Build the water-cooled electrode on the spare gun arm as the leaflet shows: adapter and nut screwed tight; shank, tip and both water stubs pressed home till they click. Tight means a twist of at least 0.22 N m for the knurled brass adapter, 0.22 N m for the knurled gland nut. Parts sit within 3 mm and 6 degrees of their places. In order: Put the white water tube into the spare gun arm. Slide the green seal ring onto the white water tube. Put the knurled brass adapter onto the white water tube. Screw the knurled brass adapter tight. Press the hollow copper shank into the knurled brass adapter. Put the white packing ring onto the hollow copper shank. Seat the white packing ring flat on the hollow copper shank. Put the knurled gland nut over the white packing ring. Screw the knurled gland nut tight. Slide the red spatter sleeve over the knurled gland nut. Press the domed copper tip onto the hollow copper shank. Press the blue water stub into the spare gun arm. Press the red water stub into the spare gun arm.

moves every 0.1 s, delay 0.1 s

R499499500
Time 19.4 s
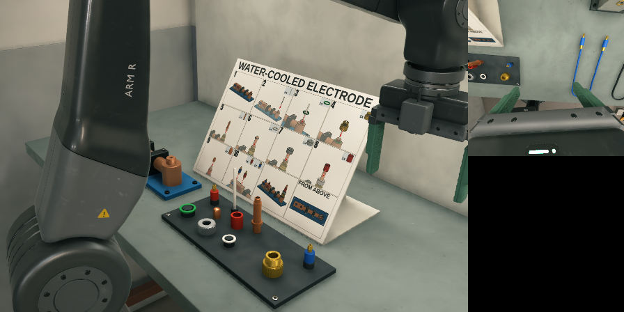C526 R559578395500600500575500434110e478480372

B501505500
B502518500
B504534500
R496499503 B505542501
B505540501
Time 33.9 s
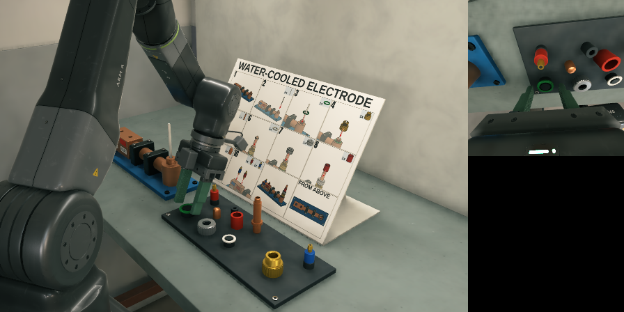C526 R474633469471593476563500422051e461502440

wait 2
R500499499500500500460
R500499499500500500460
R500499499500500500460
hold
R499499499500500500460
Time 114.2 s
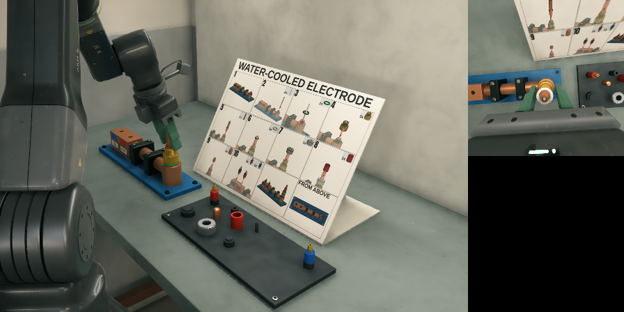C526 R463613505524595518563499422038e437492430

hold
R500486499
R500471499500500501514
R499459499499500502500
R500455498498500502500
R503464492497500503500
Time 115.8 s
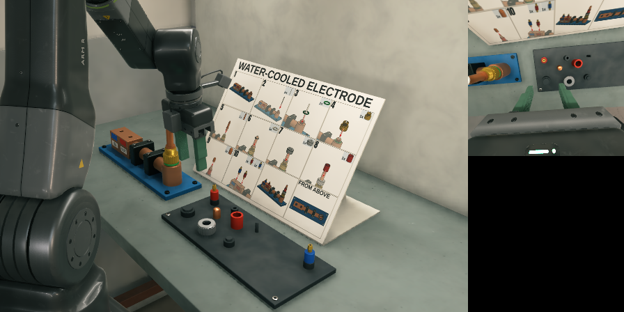C526 R479610469506600505563500422052e447483411

R513529463497500504500
R508529476498500502500
R503525489
R500514496499500500500
R499504499
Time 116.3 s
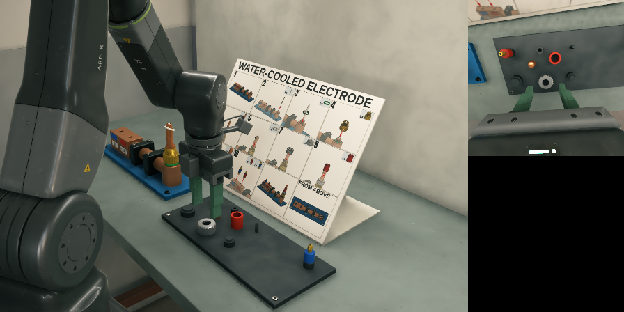C526 R486626454500600500563500422052e455487418

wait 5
R500500500
hold
hold
hold
R500508500
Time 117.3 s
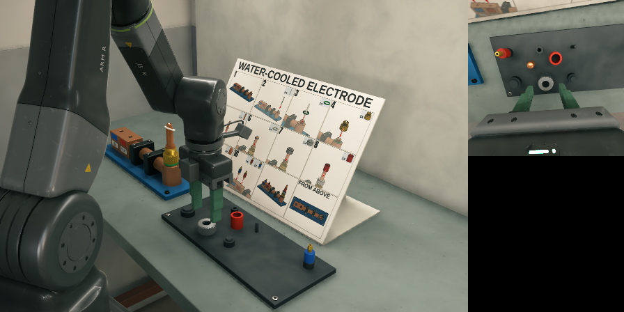C526 R485627454500600500563500422052e456488419

R500516500
R500518501
R500515501
R500508500
R500502499
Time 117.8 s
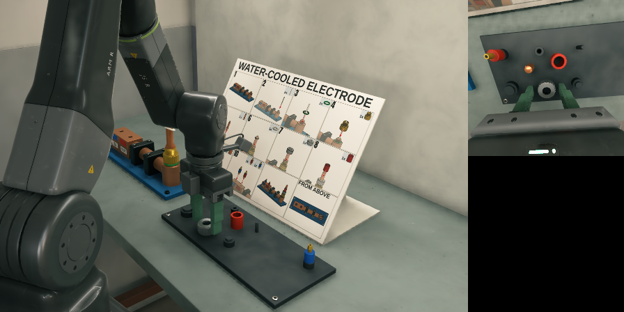C526 R485635455500600499563499422052e458492426

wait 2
R500499499500500500460
R500499499500500500460
R500500499500500500460
hold
R500499500500500500464
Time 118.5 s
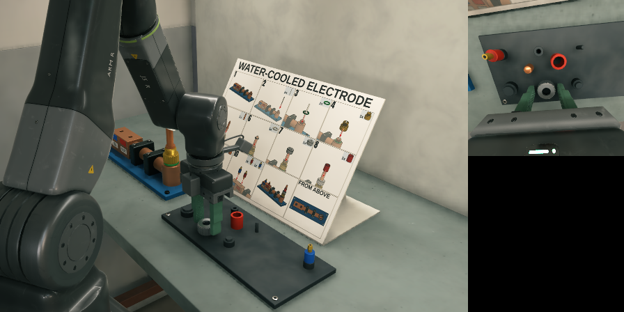C526 R486635454500600499563499422036e458492427

hold
hold
hold
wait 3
R499486499
R499472501
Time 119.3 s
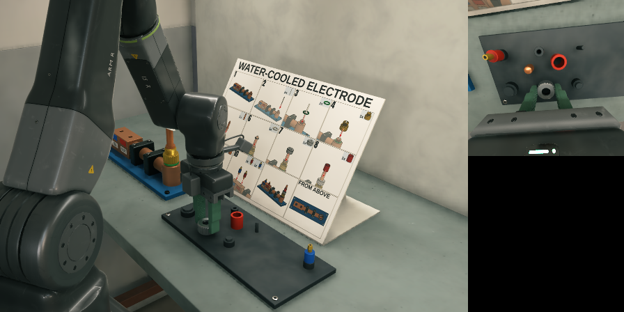C526 R486634454500600499563499422035e458492427

R495462509
R491459519
R487463528
R484470534
R483473538
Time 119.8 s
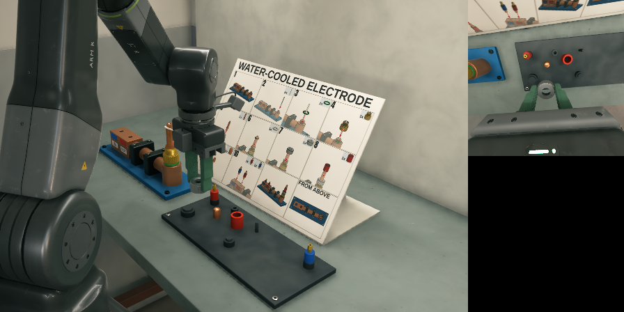C526 R481614464501600499563499422035e451485414

R482473540
R482474540
R483475540
R483473541
R482472541
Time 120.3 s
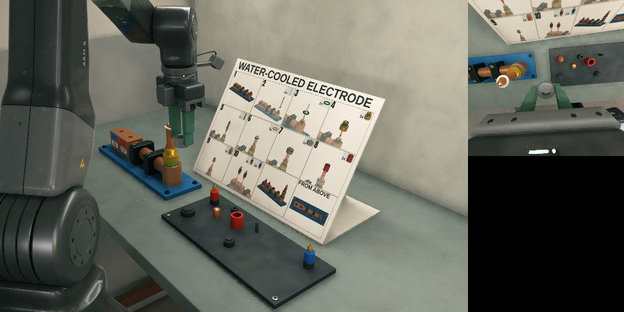C526 R471600487500600499563499422035e445485417

R483476538
R486483533
R491499522
R494513512
R497519505
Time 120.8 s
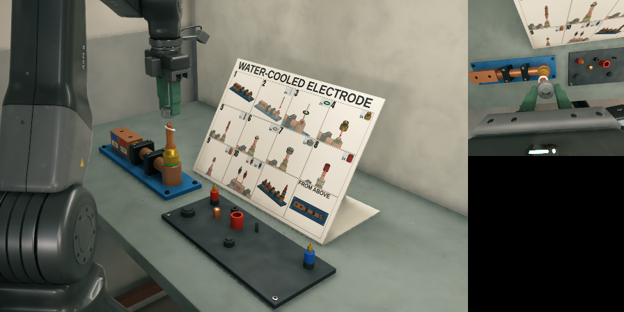C526 R463593504500600499563499422035e442489425

R498518501
R499510499501500500500
hold
R501499498
hold
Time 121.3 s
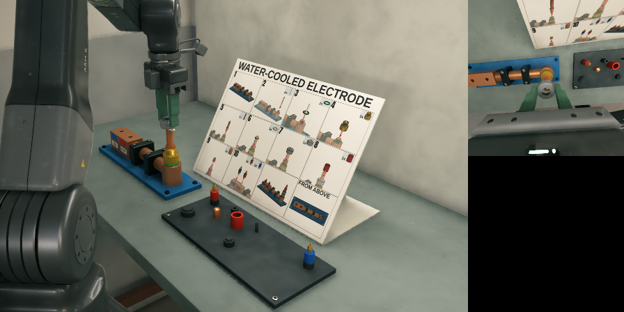C526 R462599505500600500563500422035e442491429

hold
R500499498
R500499497
hold
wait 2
R500505498
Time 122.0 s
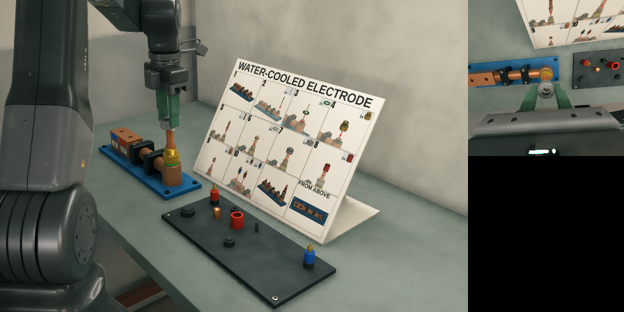C526 R462599505500600500563500422035e442491429

R500511498
R500508499
hold
hold
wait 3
R501501499
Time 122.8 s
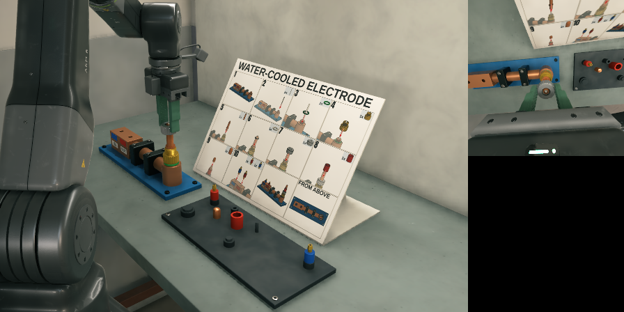C526 R462602505500600500563499422035e442492430

R501503499
R501505498
R501507498
hold
R501507498
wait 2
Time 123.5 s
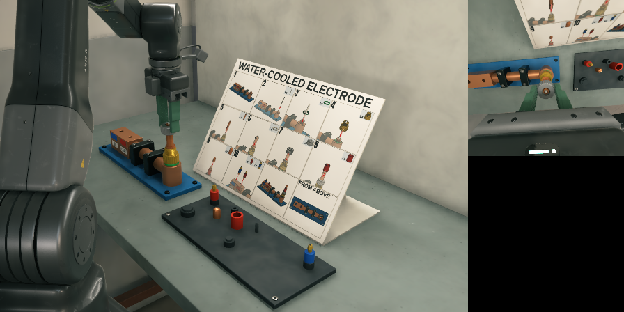C526 R462603505500600500563500422035e442492431

R501503498
R501499498
hold
hold
hold
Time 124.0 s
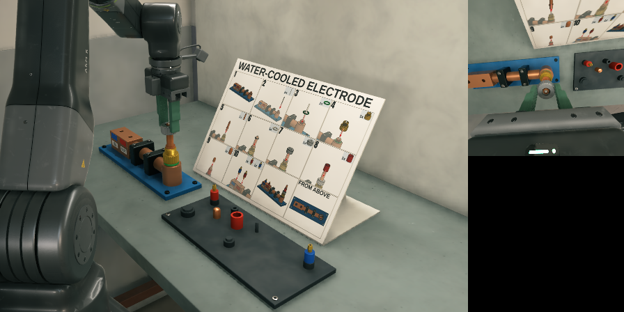C526 R462602505500600500563500422035e442492430

hold
R501499498
hold
hold
R501500498
R502501498
R502504498
R502506499
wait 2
R502502499
R502499498
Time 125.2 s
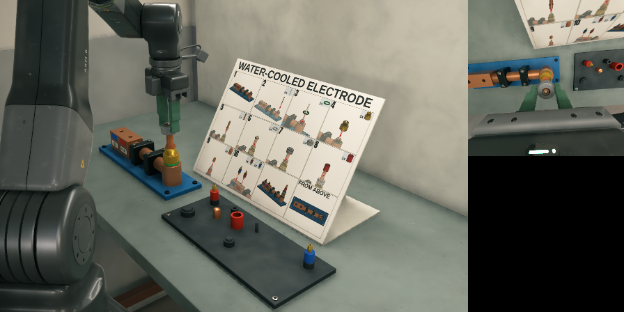C526 R462603505500600500563500422035e442492431

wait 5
R502500498
R502501498
R501502498
hold
R501503498
R501504498
hold
R502505498
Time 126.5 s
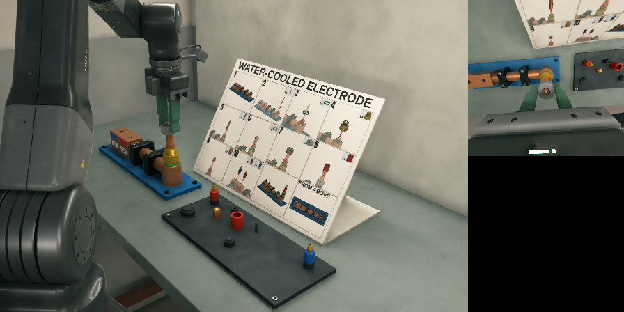C526 R462603505500600500563500422035e442492430

hold
hold
R501502498
R501499498
R501498498
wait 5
R501499497
R500501497
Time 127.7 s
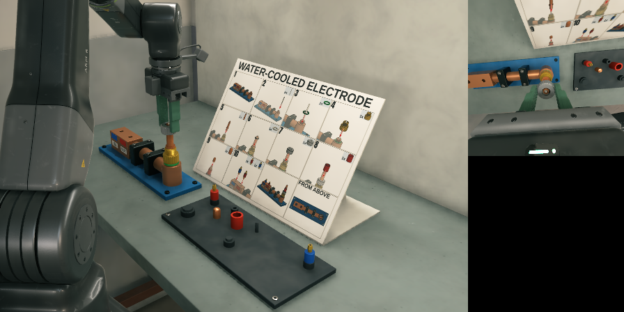C526 R462602505500600500563500422035e442492430

hold
hold
R500502498
R500503498
R501504498
R501505498
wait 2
R501501498
R501498497
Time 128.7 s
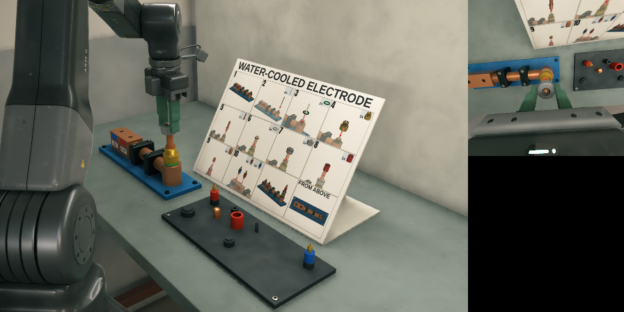C526 R462603505500600500563500422035e442492430

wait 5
R501499497
R501500497
R502501497
hold
R502502498
hold
R501504498
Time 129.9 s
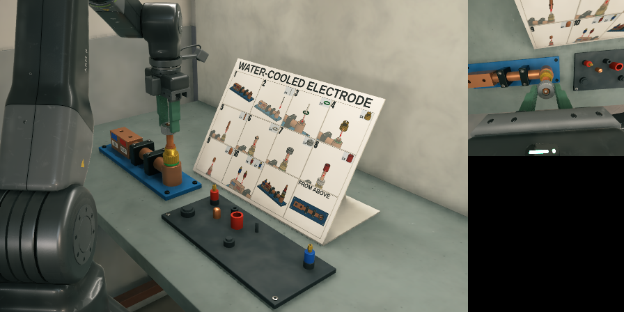C526 R462602505500600500563500422035e442492430

R501505497
hold
hold
R501501497
R501498497
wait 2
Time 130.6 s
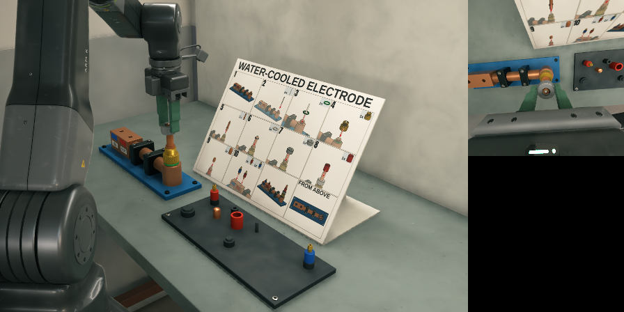C526 R462603505500600500563500422035e442492430

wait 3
R500499498
hold
R500501498
hold
R501502498
R501503498
R500504498
R500505498
hold
hold
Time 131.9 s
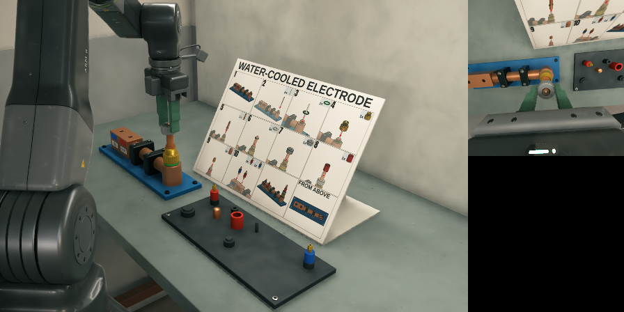C526 R462603505501600500563500422035e442492430

R500502498
R500499498
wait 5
R500500497
hold
hold
R500501497
hold
R500502497
R500503497
R500504497
hold
hold
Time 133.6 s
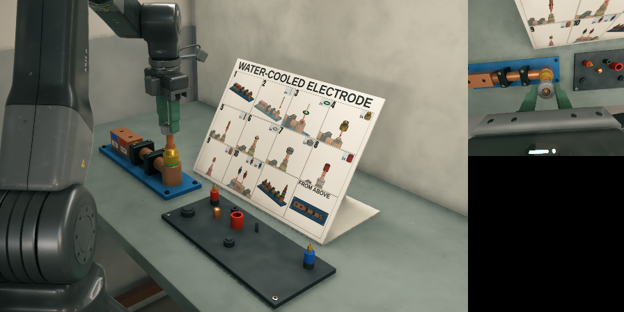C526 R462602505501600501563500422035e442492430

R500495496
R500485496
R500477497
R501479499
R501488500
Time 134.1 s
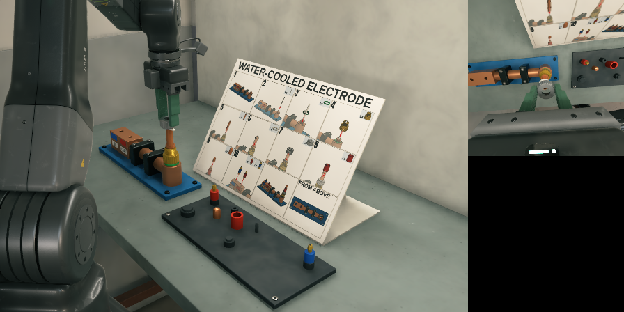C526 R462597504500600500563500422035e442490427

hold
R500499499
hold
hold
hold
R502490495
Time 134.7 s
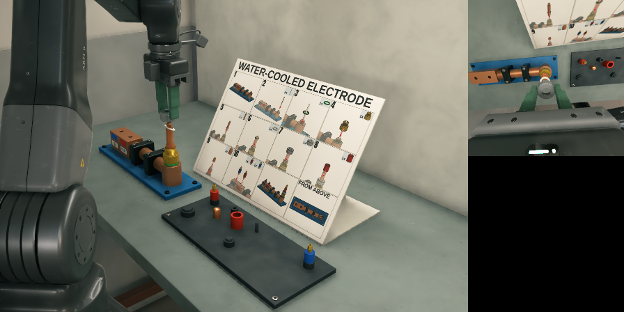C526 R463594504500600500563500422035e442490426

R504484490
R508492481
R512506473
R515517466
R516523461
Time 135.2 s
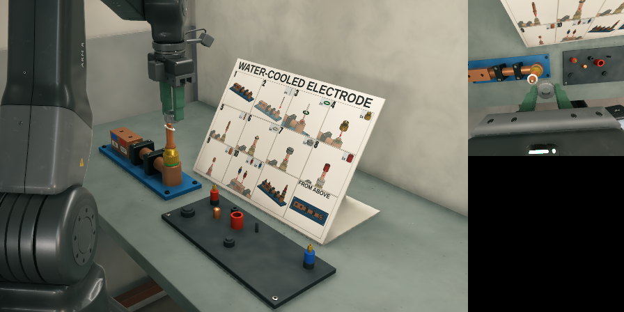C526 R467593495500600500563500422035e443487420

R516526459
R517526460500500499500
R519526460
R519526460
R518527459
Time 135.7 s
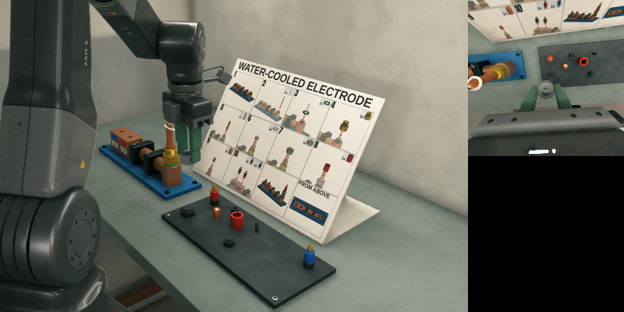C526 R477608474501600500563500422035e447485415

R517528460
R515530464
R512530470
R507527481500500499500
R502522490
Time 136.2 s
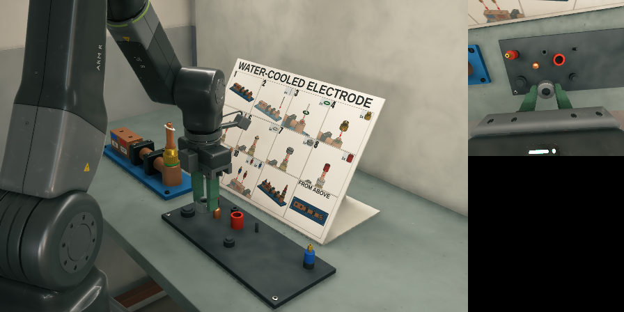C526 R485625455501600500563500422035e454486417

R500516496
R500512498
R500510499
R499510499501500500517
hold
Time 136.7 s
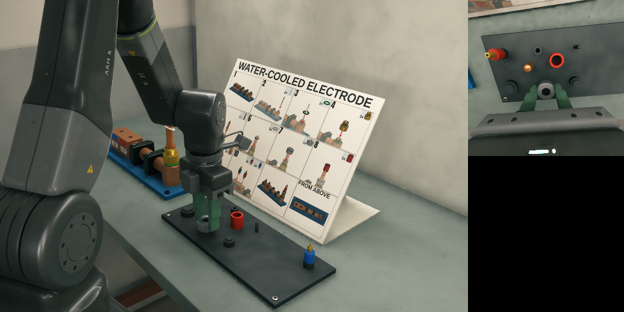C526 R486633454501600500563499422035e457491425

R500501499500500500500
hold
hold
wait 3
R499500501
hold
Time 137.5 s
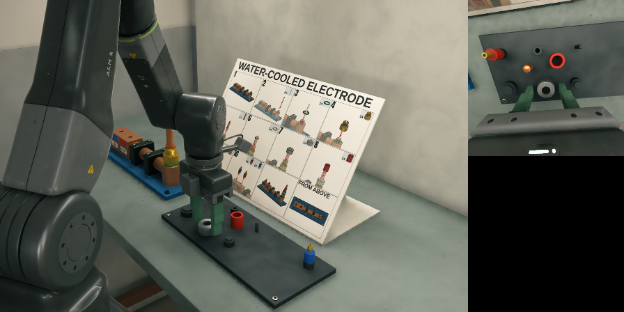C526 R486634454501600500563500422052e458491426

hold
hold
R500487499500500501490
R500473499499500502500
R497461504497499504500
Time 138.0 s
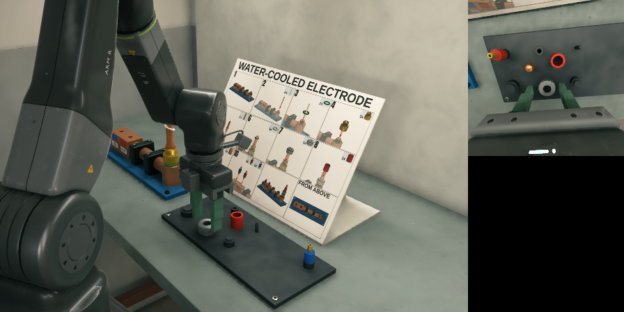C526 R486630454500600500563500422052e457490424

R494455512495498506500
R490458523494498507500
R487465532494498507500
R484473538494499506500
R481478541495499506500
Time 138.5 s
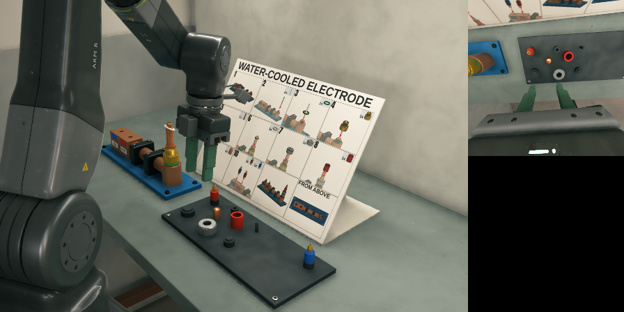C526 R481609466490599491565499424042e452485415

R480479542495498507500
R480477541495498507500
R480476541495499506500
R481476540495499506500
R483478539495498506500
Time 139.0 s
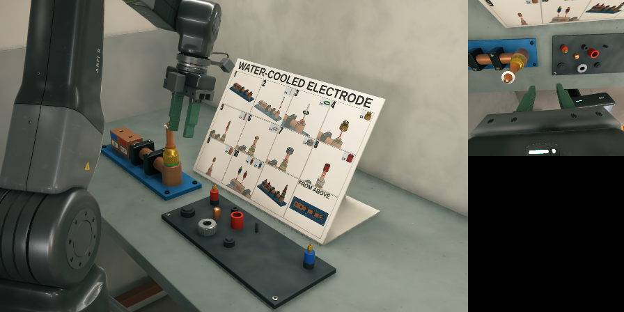C526 R469597489480596480567499426042e450490427

R485482537496499506500
R488493528496499506500
R491506517496499505500
R495516508497499504500
R498519501
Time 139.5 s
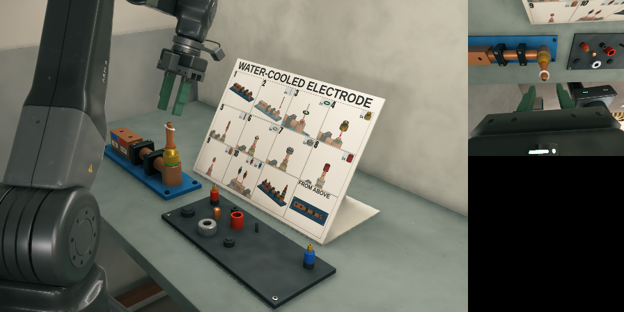C526 R462594505471591471569499428042e450500441

R499512498500500501500
hold
hold
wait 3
R501499498
hold
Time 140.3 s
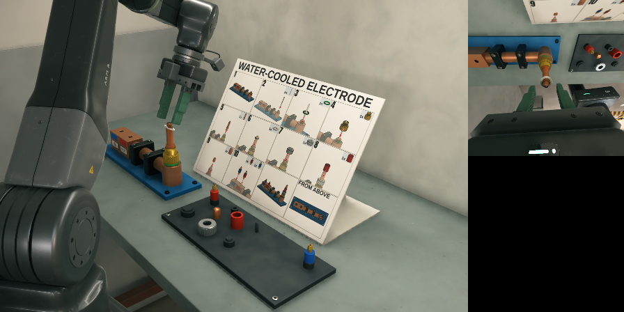C526 R462598505470591470570500428042e451502444

hold
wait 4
R500504499498505503500
R500508499496509505500
R502512499496508505500
R502511499498505503500
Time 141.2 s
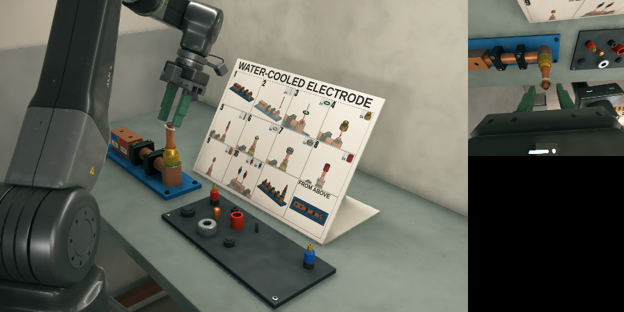C526 R462600505464588470564500424042e453504446

R501506499499502501500
hold
hold
hold
R500500498500500500460
R500500499500500500460
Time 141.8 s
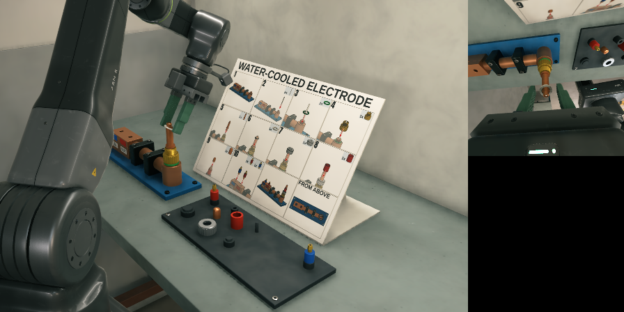C526 R463603505461587469561499421042e454506448

R500499499500500500460
hold
hold
R500499498500500500474
hold
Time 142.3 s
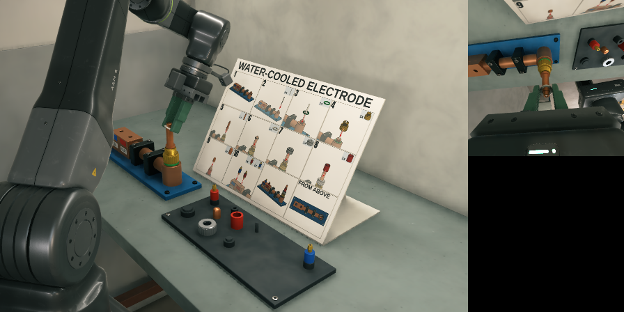C526 R463603505461587469561499421025e454506448

hold
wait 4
R500499499504500496500
R500498499508500491500
R500498498509500488500
R500498498509500487500
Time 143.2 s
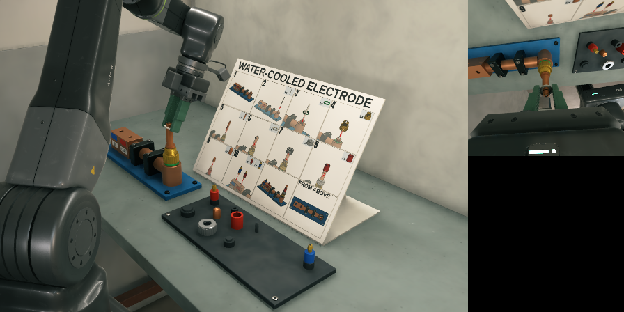C526 R463603505469592476561500421024e452503445

R500498499510500487500
R500499499510500487500
R500499499509500488500
R500500500508500489500
R501501500506500492500
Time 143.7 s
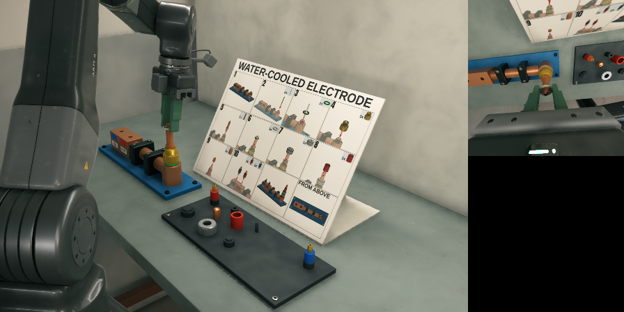C526 R463603505491599492561499421024e445495435

R501501499504500495500
R500501499
R500502499
hold
hold
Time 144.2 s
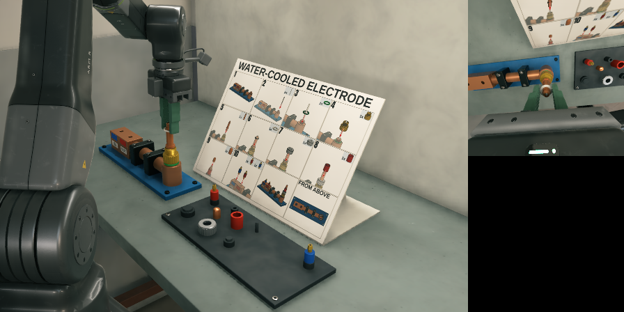C526 R463604505497600497561499421024e443493433

hold
R500508499
R500517499
R500520499
R500518499
R500510499
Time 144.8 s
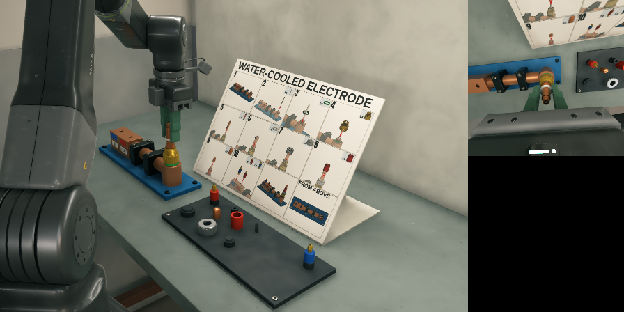C526 R463610505497600497561499421024e443496436

hold
hold
R500500500501500500515
R500500500501500500513
hold
hold
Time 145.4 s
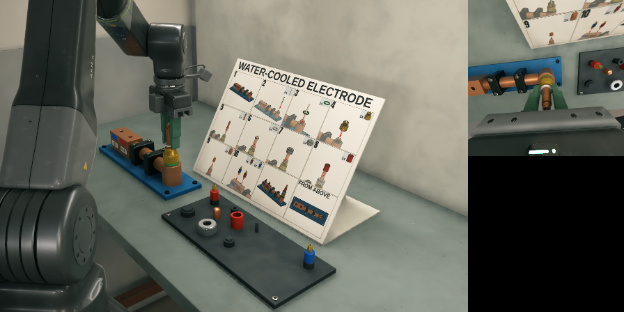C526 R463613505497600498561500421032e444497437

hold
hold
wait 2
R500487497
R500474497
R500461497
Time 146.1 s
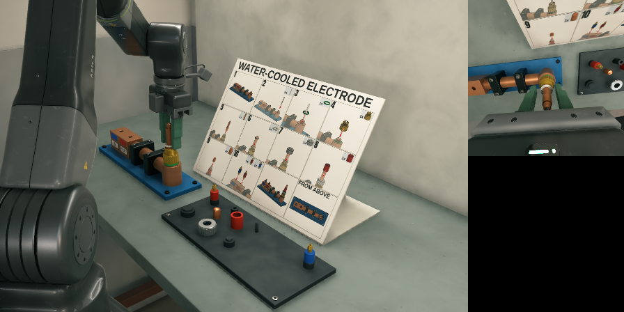C526 R463611506497600498561500421037e443496436

R501456497500500499515
R502461494
R504472489500499500500
R508491479
R512508470
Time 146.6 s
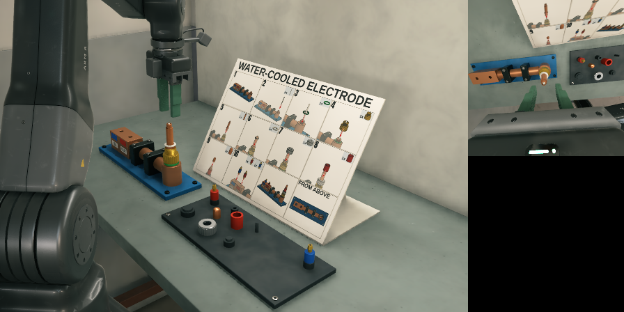C526 R464592503498600498561500421048e443489425

R515518462500500499500
R517522457
R517522456
R517522457501499499500
R517522457
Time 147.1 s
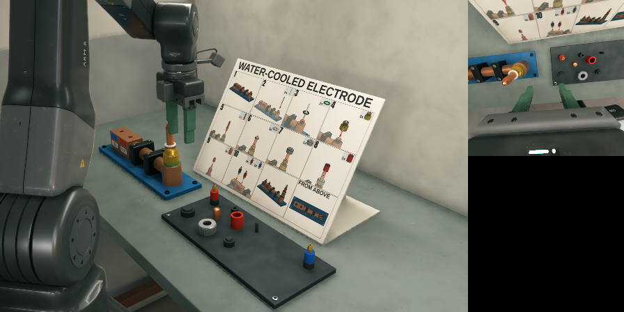C526 R471600485499600498562499421052e446485416

R517522456
R517522456
R517523458
R515526466500500499500
R512530475
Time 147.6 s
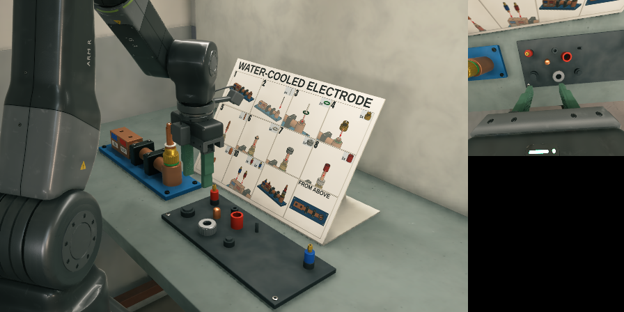C526 R482614460499600499562500422052e451484411

R507528486500499499500
R502523495
R499513499
hold
hold
